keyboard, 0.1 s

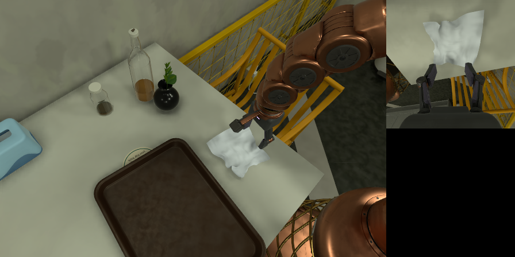R 198 617 355, 0 100 0, -54 0 84, 63. Camera 718, 3 86 52, 100 -4 0

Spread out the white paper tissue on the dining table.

> a3 f6 s8 q1 x33
